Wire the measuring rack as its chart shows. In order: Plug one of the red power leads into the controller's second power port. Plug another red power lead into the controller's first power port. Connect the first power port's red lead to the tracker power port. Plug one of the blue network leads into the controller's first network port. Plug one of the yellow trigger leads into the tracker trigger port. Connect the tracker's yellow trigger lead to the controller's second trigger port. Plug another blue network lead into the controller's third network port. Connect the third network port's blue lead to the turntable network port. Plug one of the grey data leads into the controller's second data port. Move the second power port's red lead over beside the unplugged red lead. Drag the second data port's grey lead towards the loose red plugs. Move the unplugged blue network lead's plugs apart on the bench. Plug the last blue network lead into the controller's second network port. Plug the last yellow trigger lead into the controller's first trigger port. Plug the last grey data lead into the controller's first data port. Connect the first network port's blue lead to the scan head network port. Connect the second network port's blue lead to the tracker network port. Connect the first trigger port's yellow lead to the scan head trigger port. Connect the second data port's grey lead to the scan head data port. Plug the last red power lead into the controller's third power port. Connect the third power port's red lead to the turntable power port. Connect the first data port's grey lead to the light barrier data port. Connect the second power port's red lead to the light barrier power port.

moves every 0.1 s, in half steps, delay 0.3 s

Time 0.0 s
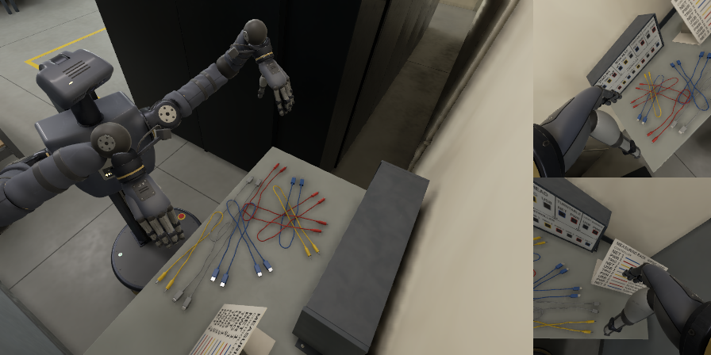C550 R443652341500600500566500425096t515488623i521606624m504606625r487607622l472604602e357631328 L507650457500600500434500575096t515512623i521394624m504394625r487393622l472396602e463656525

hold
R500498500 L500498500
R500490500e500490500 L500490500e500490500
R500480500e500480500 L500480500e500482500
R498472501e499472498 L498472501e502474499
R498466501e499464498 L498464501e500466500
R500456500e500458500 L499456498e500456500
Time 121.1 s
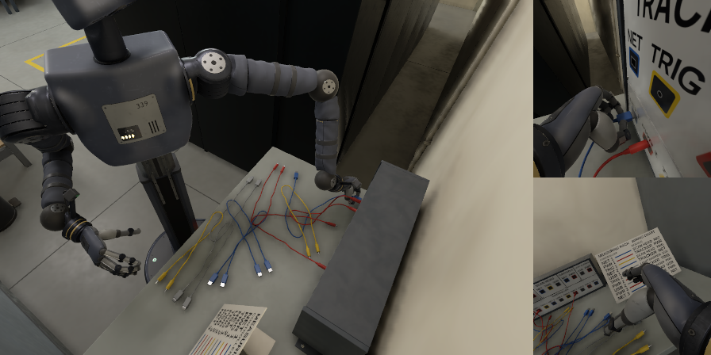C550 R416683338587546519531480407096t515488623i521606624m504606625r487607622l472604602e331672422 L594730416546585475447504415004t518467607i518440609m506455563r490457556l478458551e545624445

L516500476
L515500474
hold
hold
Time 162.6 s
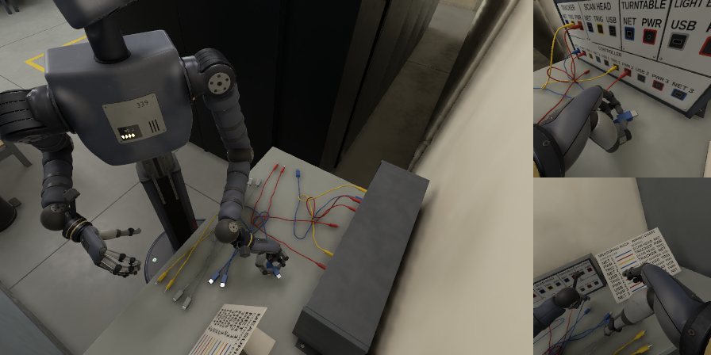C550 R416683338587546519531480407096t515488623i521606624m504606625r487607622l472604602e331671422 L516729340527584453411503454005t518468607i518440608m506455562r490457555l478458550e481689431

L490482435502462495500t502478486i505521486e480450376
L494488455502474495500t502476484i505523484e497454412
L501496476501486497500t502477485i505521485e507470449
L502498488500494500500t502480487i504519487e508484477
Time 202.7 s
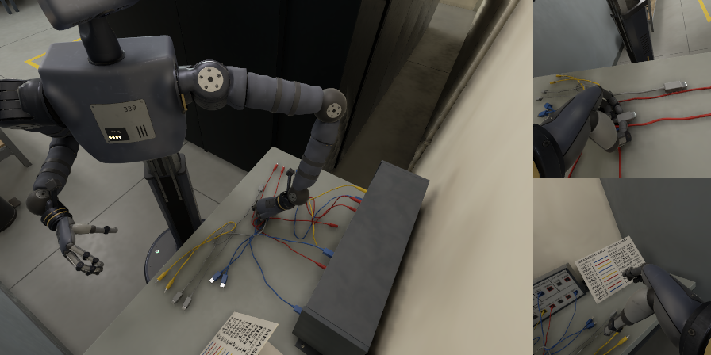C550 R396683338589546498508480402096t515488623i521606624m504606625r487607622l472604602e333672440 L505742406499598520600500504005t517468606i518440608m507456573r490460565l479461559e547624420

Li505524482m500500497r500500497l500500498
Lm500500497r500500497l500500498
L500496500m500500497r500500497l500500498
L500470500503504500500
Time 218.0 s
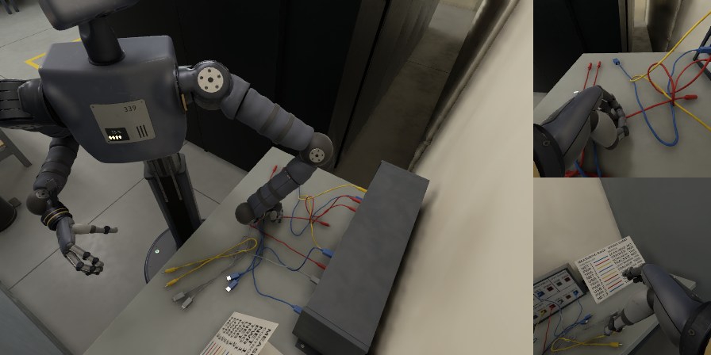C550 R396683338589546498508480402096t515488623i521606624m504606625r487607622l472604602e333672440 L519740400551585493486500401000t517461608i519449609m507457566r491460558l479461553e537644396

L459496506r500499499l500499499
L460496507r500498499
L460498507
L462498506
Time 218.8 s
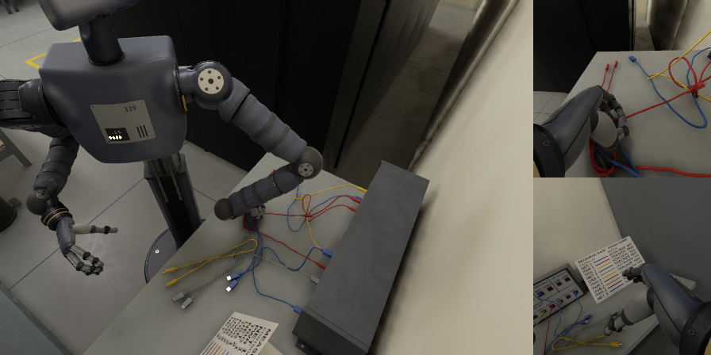C550 R396683338589546498508480402096t515488623i521606624m504606625r487607622l472604602e333672440 L502738403551585493486500401000t517461608i519449609m507455563r490457556l478459551e531651390

hold
hold
L490498510500492500500
L481498522500482500500
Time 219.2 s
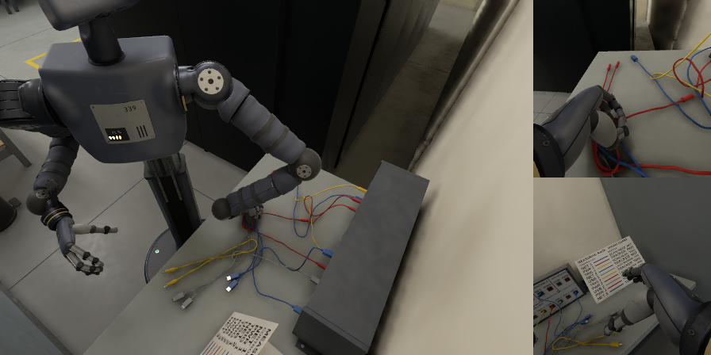C550 R396683338589546498508480402096t515488623i521606624m504606625r487607622l472604602e333672440 L501738403551585493486500401000t517461608i519449609m507455563r490457556l478459551e530652389

L477498530500478500500
L476498531500478500500
L474498529500476500500
L474498529500476500500
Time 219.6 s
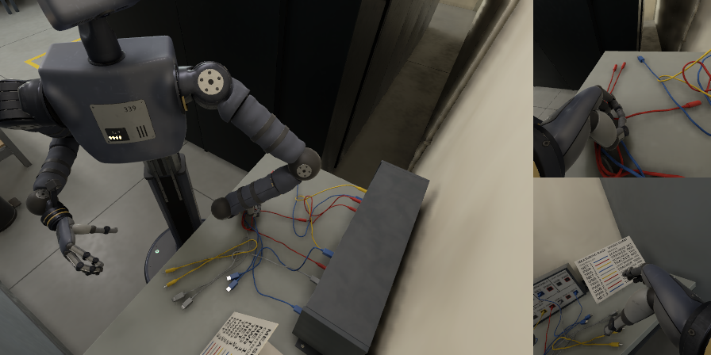C550 R396683338589546498508480402096t515488623i521606624m504606625r487607622l472604602e333672440 L499738405552585496492500400000t517461608i519449609m507455563r490457556l478459551e530653390

L477498530500476500500
L476498531500476500500
L476498531500476500500
L476498531500476500500i506523478
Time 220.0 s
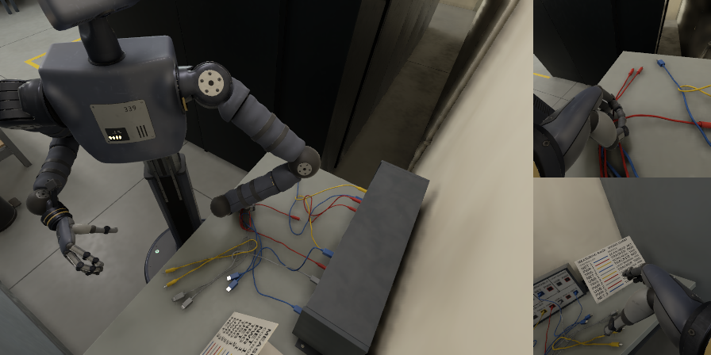C550 R396683338589546498508480402096t515488623i521606624m504606625r487607622l472604602e333672440 L493738413552585506512500401000t517461608i519449609m507455563r490457556l478459551e531654394

L476498528500478500500
L476498528501478502500
L479498526500480500500
L484500522500482500500
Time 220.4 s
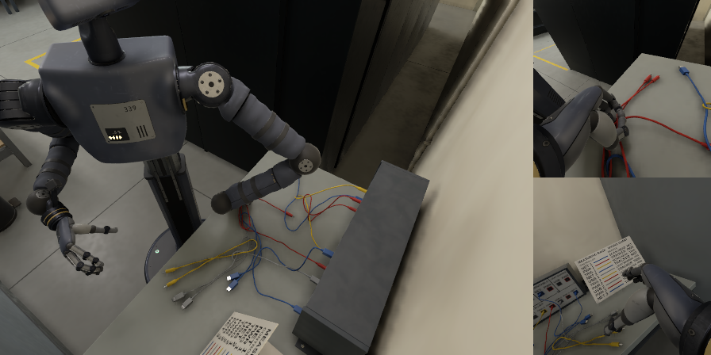C550 R396683338589546498508480402096t515488623i521606624m504606625r487607622l472604602e333672440 L488737419550585514527500404000t517461608i519449609m507455563r490457556l478459551e531655397

L488500514
L495500506500496500500
hold
hold
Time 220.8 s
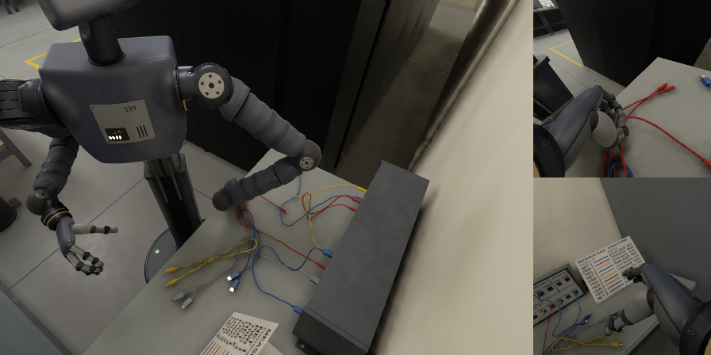C550 R396683338589546498508480402096t515488623i521606624m504606625r487607622l472604602e333672440 L484737425547585523542501409000t517461608i519449609m507455563r490457556l478459551e532655401

hold
hold
Li506523479
Lt503481486i504516485m500500502r500501502l500500501
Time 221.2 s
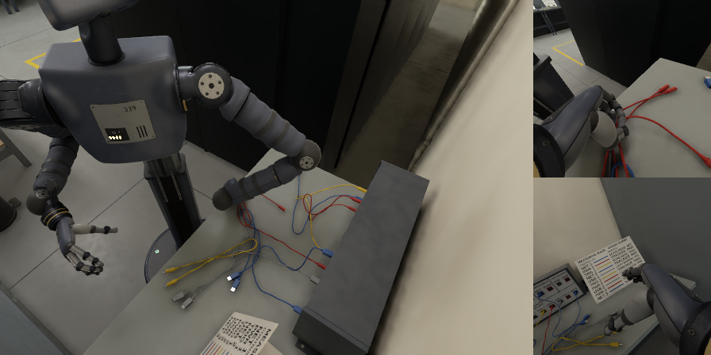C550 R396683338589546498508480402096t515488623i521606624m504606625r487607622l472604602e333672440 L483737425547585523543500410000t517461608i519449609m507455563r490457556l478459551e532655401

Lt501496495i500499495m500501507r500503503l501501505
Lt500510500i498486499m500501506r500502508
Lt500514500i498484499m500501508r500501505l501502507
Lt500515501i498485501r500500503l500501504
Lt500507500i499494500m500500504r500500502l500501503
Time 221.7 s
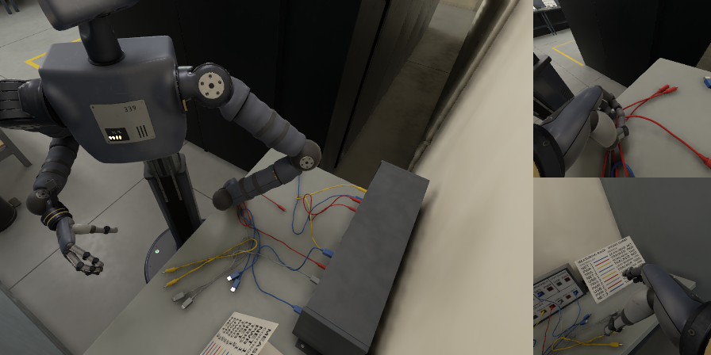C550 R396683338589546498508480402096t515488623i521606624m504606625r487607622l472604602e333672440 L483737425547585523543500410000t517460606i519447607m507456567r490459559l479459554e532655402

Lt500501500r500500502
Lr500500502
Lr500500502
hold
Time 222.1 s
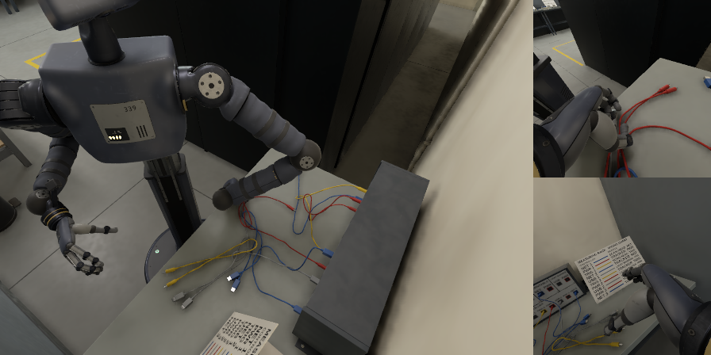C550 R396683338589546498508480402096t515488623i521606624m504606625r487607622l472604602e333672440 L483737425547585523543500410015t517475606i517432607m507457573r490460564l479461559e532655402

hold
hold
L491474492
L491450482498502501500t500498500i500503501e510480487
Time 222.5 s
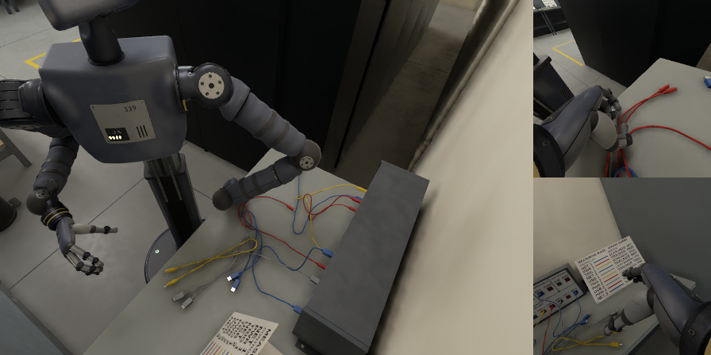C550 R396683338589546498508480402096t515488623i521606624m504606625r487607622l472604602e333672440 L483737425547585523543500410014t517474607i517432607m507457574r490460566l479461559e532655402

L529456466498510501500t500496499i500503499r500500499
L571474455498522501500t500498500i500502500r499500500
L592490456501534502500t501496498i501504498m500500499r500500499l500500499
L594500465504546502500t500501500i500500501m500500501r500500501l500500501
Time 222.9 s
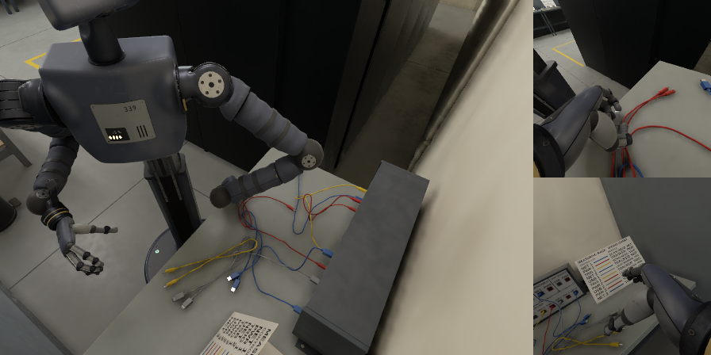C550 R396683338589546498508480402096t515488623i521606624m504606625r487607622l472604602e333672440 L483731423547586521542500409013t517473607i517433608m507457574r490460566l479461559e533653400

L584504475507552500500t500498499i500503499m499500500r500500499l500500499
L571506485507552500500t500502501i500498501m499500501r500500501l500500501
L558508491506552498500
L549510499503554498500t500502501
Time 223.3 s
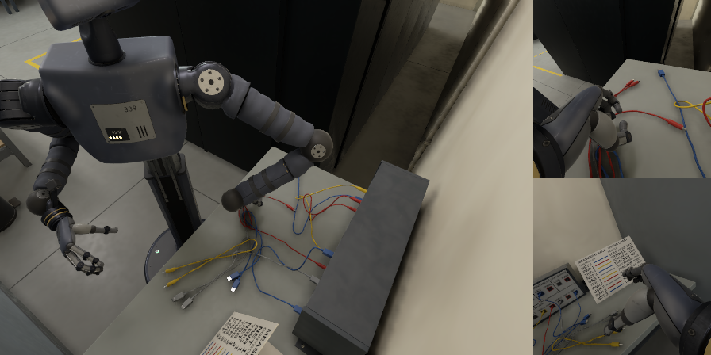C550 R396683338589546498508480402096t515488623i521606624m504606625r487607622l472604602e333672440 L502729414549586509515502401009t518470606i518436607m507457574r490460566l479461559e538644401

L536510508500554500500e498502497
L525510516498552501500
L511508522496552501500
L499508528494550502500
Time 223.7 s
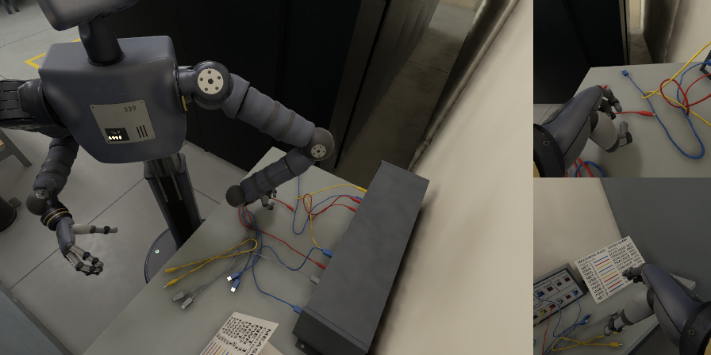C550 R396683338589546498508480402096t515488623i521606624m504606625r487607622l472604602e333672440 L513730411551586495480506402010t518471606i518434608m506457574r490460566l478461560e539643401

L494506525495538504500
L493504520498526504500
L497502512498516501500
L499502506498508501500
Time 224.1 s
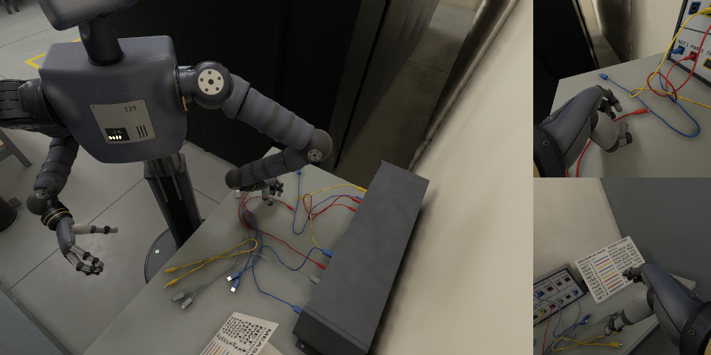C550 R396683338589546498508480402096t515488623i521606624m504606625r487607622l472604602e333672440 L516733416542586472442502419011t518471606i518434608m506457574r490460566l478461560e538645402

hold
hold
hold
L519510496e506490511
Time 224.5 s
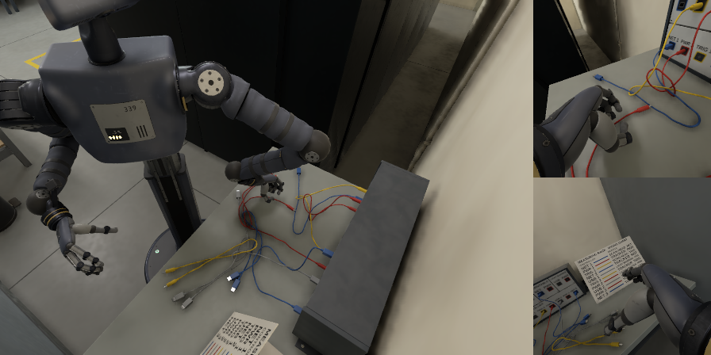C550 R396683338589546498508480402096t515488623i521606624m504606625r487607622l472604602e333672440 L515733418537587467433500425011t518471606i518434608m506457574r490460566l478461560e538647403

L540520490500498500500e512482526
L550526487500496500500e514478529
L549526489e513482528
L543526488500498500500e508488517
L533526488
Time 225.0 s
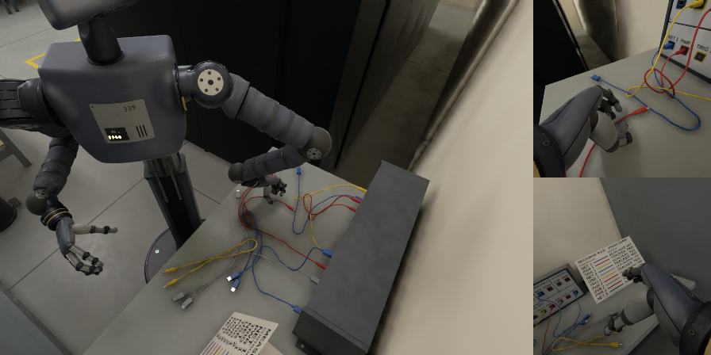C550 R396683338589546498508480402096t515488623i521606624m504606625r487607622l472604602e333672440 L519735417538586467434500425011t518471606i518434608m506457574r490460566l478461560e539645405

L521524492
L511522494
L503512498
hold
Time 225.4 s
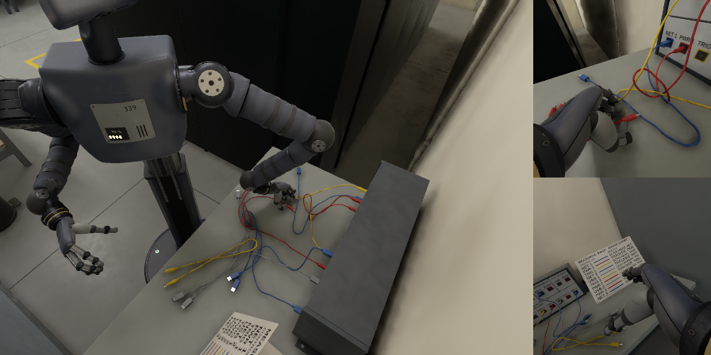C550 R396683338589546498508480402096t515488623i521606624m504606625r487607622l472604602e333671440 L528741414539586468435500424011t518471606i518434608m506457574r490460566l478461560e541642409

hold
Lt500495500i500505500
hold
Li500505500
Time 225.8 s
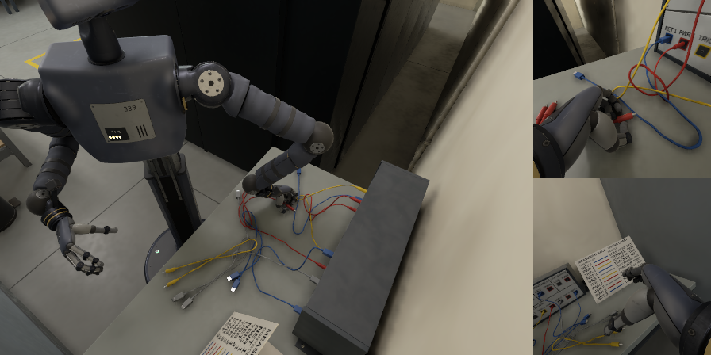C550 R396683338589546498508480402096t515488623i521606624m504606625r487607622l472604602e333672440 L530744413539586468435500424011t518471606i518434608m506457574r490460566l478461560e540643408

Li500505500
Lt500499500i501505500
Lt500499500i501505500
Lt500497500i501505500
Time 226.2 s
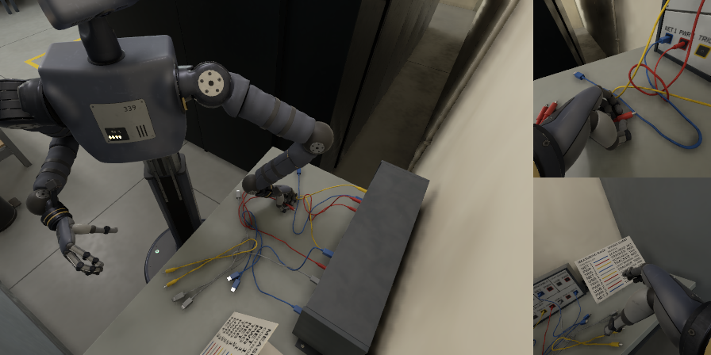C550 R396683338589546498508480402096t515488623i521606624m504606625r487607622l472604602e333672440 L530744413538586468435500424004t518467607i518439608m506457574r490460566l478461560e540643408

Lt500497498i500504498r500500499l501500499
Lt501489493i502511492m501500497r500500497l501500497
Lt503481488i504517487
Lt503480487i504518486m500500497r500500497l501500497
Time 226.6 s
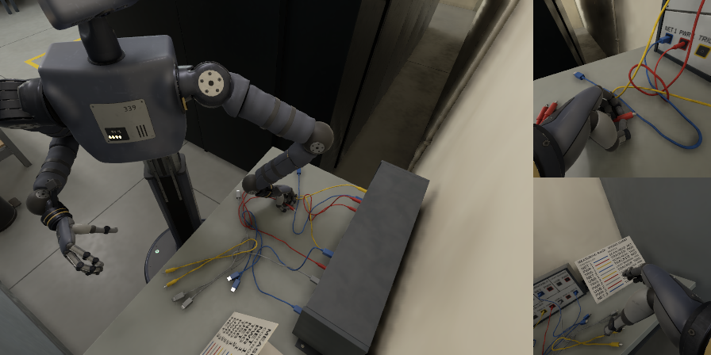C550 R396683338589546498508480402096t515488623i521606624m504606625r487607622l472604602e333672440 L530744413538586468435500424001t518466607i519443609m506457574r490460566l478461560e540643408

Li504519487m500500497r500500497l501500497
Lt502484491i503515490m500500497r500500497
Lt501489494i502512493m500500497r500500497l500500498
Lm500500497r500500497l500500498
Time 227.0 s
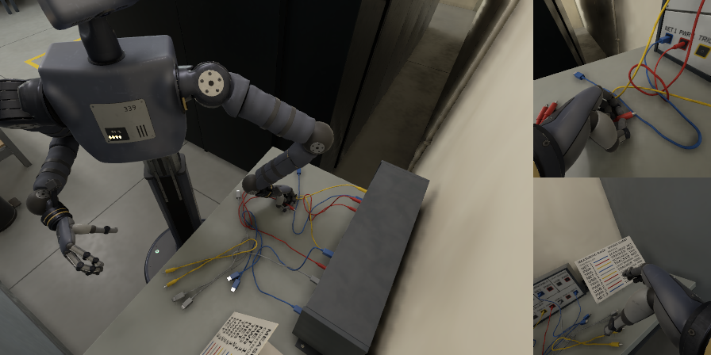C550 R396683338589546498508480402096t515488623i521606624m504606625r487607622l472604602e333672440 L530744413538586468435500424000t518465606i519444608m506457571r490460563l479461557e540643408

L500484500500498500500t501489494m500500497l500499498
L500452500500494500500m500500497r500499497l500499498
L496428505498482497500
L492416516498464494500t502487493i499513492m500499498l500499499
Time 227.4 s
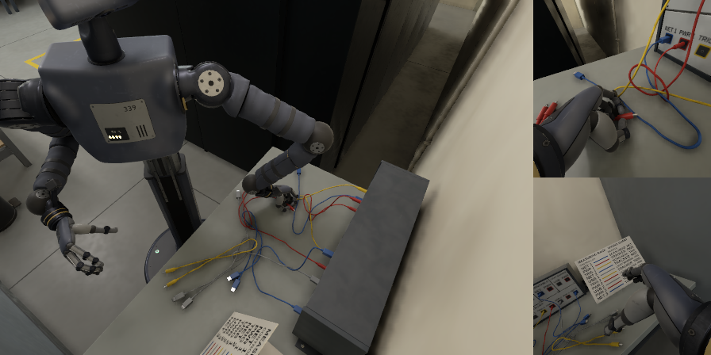C550 R396683338589546498508480402096t515488623i521606624m504606625r487607622l472604602e333672440 L530744413538586468435500424000t517465606i522444608m506457567r490460559l479461554e540643408

L490424530498450494500t502484491i499515490m500499498r500499499l500499499
L488444544498444494500t503482489i501517488
L486464558499444496500t503480488i504519486m500499499r499498499l500499499
L485478566499444498500t504478486i505521484
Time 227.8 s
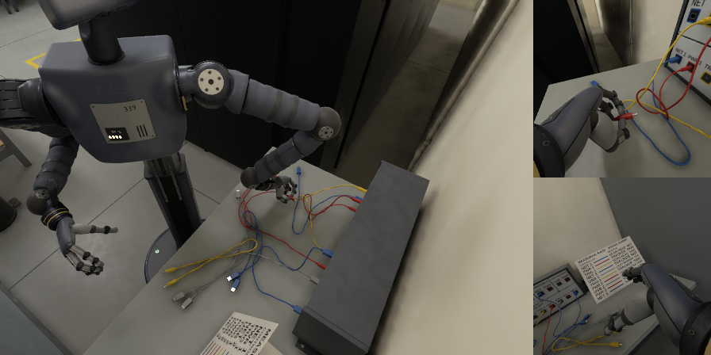C550 R396683338589546498508480402096t515488623i521606624m504606625r487607622l472604602e333672440 L529728416546585475451501413000t517465606i520444608m506456564r490459557l479460552e544635414

L484488569500444500500t504476484i505523482
L486498568500444500500i506523481
L488518561498444501500
L489544553498446504500
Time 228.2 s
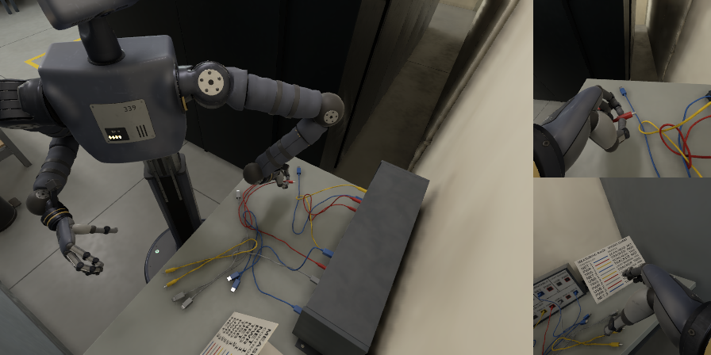C550 R396683338589546498508480402096t515488623i521606624m504606625r487607622l472604602e333672440 L526721430554584496491501400000t517464606i518444609m506455563r490458556l478458551e546628421

L495568536499454506500
L500584517498468507500e495536466
L502578503498482507500e491544464
L500558497
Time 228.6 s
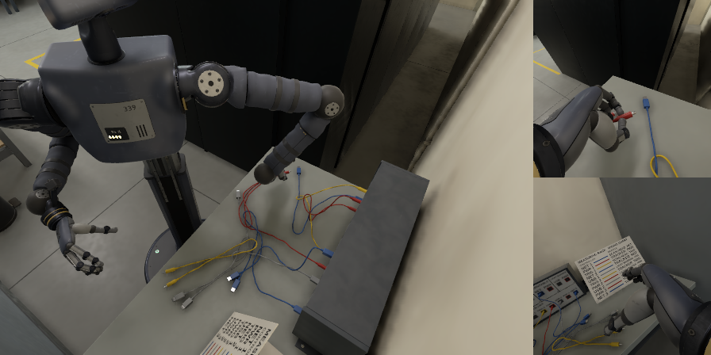C550 R396683338589546498508480402096t515488623i521606624m504606625r487607622l472604602e333672440 L524726442552584515528500404000t517464606i518444609m506455563r490458556l478458551e546624425

L498532501501498502500t501487493i503513492
L498512501t500500499i500501500
Lt500502500i500499500
L500500500t500503500i499497500
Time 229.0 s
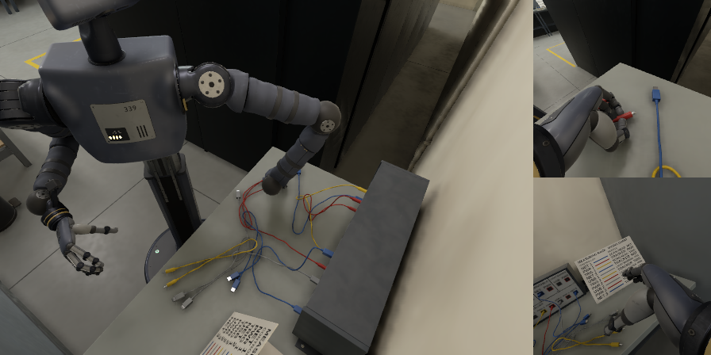C550 R396683338589546498508480402096t515488623i521606624m504606625r487607622l472604602e333672440 L523743444546586522543500410000t517464606i518444609m506455563r490458556l478458551e544633419

Lt500504501i499496499
Lt500507500i499491499m500501503r500501502l500501501
Lt500505500i499493499m500501507r501503503l501503503
Lt501502500m500502507r500502506l501502505
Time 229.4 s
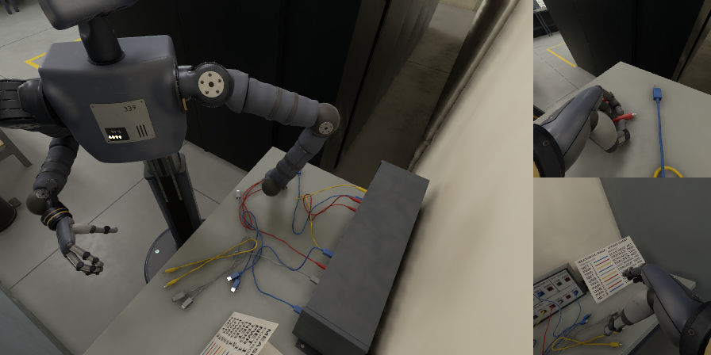C550 R396683338589546498508480402096t515488623i521606624m504606625r487607622l472604602e333672440 L523743445546586522543501410003t517466606i518442609m506455563r490458556l478458551e544635418

Lt501500500m500501507r500501504
Lm500500505r500500503l500500502
Lr500500502l500500502
Lr500500502
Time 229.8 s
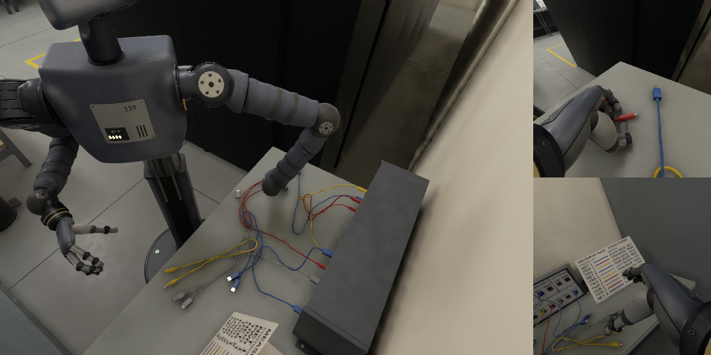C550 R396683338589546498508480402096t515488623i521606624m504606625r487607622l472604602e333672440 L523743445546586522543501410011t517472607i517434608m506457570r490460561l479461555e544634418

Lm500500501r500500502
Lr500500502l500500502
Lr500500502
Lr500500502
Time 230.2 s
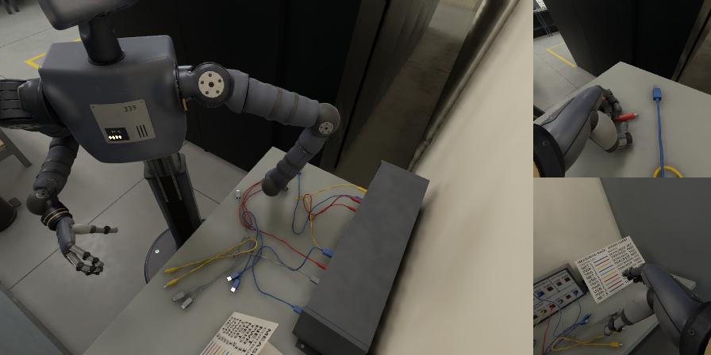C550 R396683338589546498508480402096t515488623i521606624m504606625r487607622l472604602e333672440 L523743444546586522543501410012t517472607i517434608m506457574r490460563l478461557e544634418

Ll501500501
hold
L499498498
L492476496500498500500
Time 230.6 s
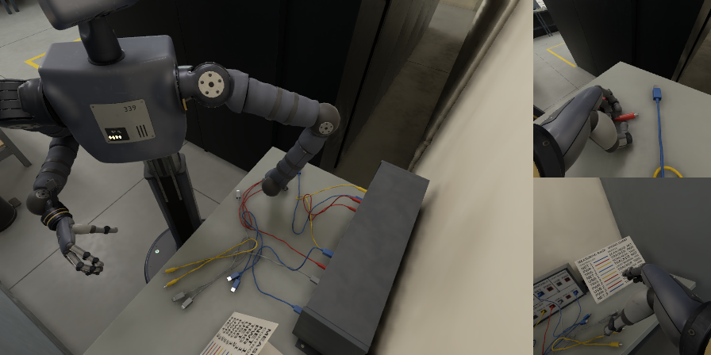C550 R396683338589546498508480402096t515488623i521606624m504606625r487607622l472604602e333672440 L523743444546586522543501410012t517472607i517434608m506457574r490460566l478461559e544634418

L482450493500494500500t500503500i500498500
L484436492502480496500t499509501i499492500
L494434495505462494500i499492500
L490448487506450495500t499505500
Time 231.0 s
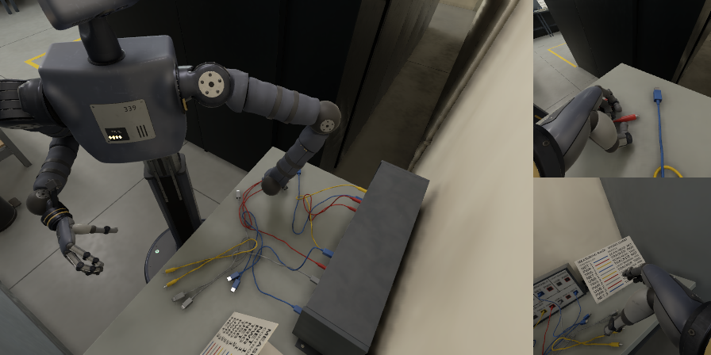C550 R396683338589546498508480402096t515488623i521606624m504606625r487607622l472604602e333672440 L522740444545586523544501410012t517472607i517434608m506457574r490460566l479461559e544633419

L478468471505446496500
L469484456503444498500
L463492450503444498500
L461496447502444499500
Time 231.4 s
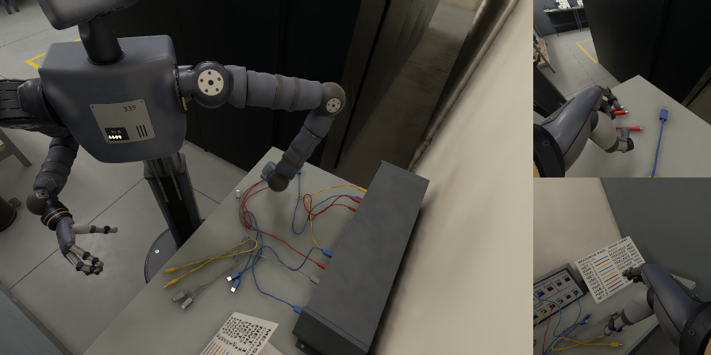C550 R396683338589546498508480402096t515488623i521606624m504606625r487607622l472604602e333672440 L520728443541584535564501423024t517480607i516426608m506457574r490460566l479461559e547622426

L458498447502444499500
L456500448502444499500
L456500448502446499500
L458500447502446499500
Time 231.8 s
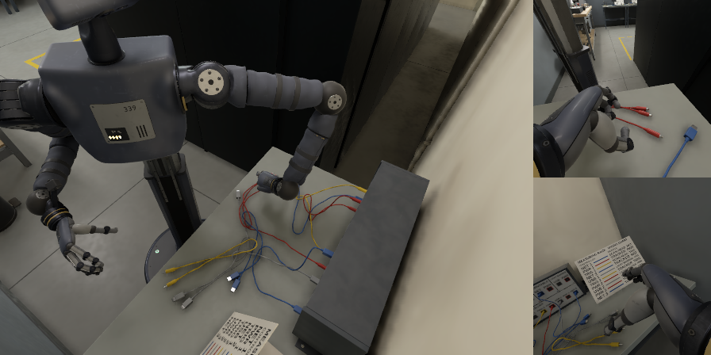C550 R396683338589546498508480402096t515488623i521606624m504606625r487607622l472604602e333672440 L510725432521583552592501461024t516480607i516426608m506457574r490460566l479461559e547621426

L458500447500444500500
L457498450500444500500
L457498450501444502500
L457500452501444502500
